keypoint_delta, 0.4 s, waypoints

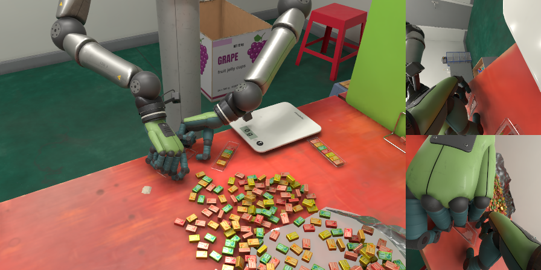R -102 621 650, -26 92 -30, 77 1 -64, 30, tips 16 15 107, 16 78 108, 6 44 73, -10 40 65, -21 39 58. L -48 621 718, -36 67 -64, 87 -1 -50, 31, tips 15 -15 107, 16 -79 107, 6 -43 73, -10 -40 65, -21 -39 59. Camera 623, -1 61 79, 100 1 0

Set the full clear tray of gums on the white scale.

R497491499503500497497500503t500500500i500500499m500500500r500500500l500500501 L498491500497500502504500497t500501500i500501500m500500500r500500501l500500501
